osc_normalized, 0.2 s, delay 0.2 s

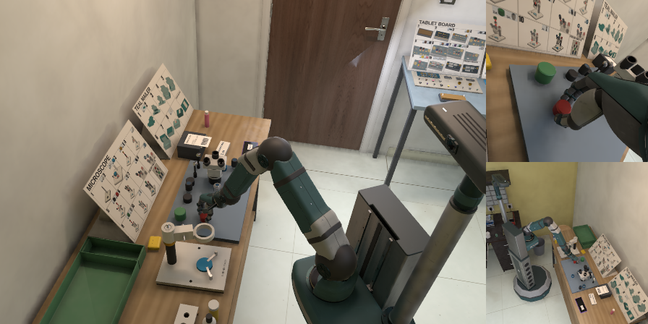R 304 -518 49, 17 3 -98, 17 -99 0, 29, tips 15 24 124, 23 69 125, 6 68 125. Base. Camera 571 571 1321, -27 -70 -66, -94 33 4

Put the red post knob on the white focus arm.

[0.002, -0.003, 0.015, 0.000, 0.000, 0.000, 0.71, 0.000, 0.000, 0.000, 0.000, 0.000, 0.000, 0.000, 0.000, 0.000, 0.000, 0.000, 0.000]
